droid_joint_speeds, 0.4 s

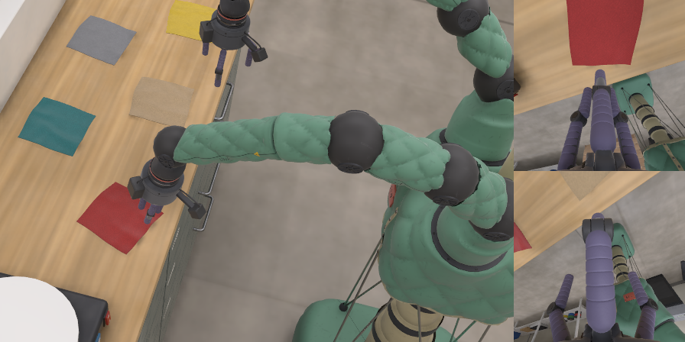R joints -9 45 -4 80 -22 64 20, 629 -124 213, 0 0 -100, 0 -100 0, 102. L joints 5 45 11 68 -21 46 15, 689 227 104, 17 -7 -98, 13 -99 9, 27. Torso joints 321. Camera 461 1204 1494, 2 -64 -77, -97 -21 15

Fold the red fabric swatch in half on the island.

[0.00, 0.00, 0.00, 0.00, 0.00, 0.00, 0.00, 0.00, 0.00, 0.14, 0.01, -0.11, 0.00, -0.07, 0.04, 0.74, 0.000]
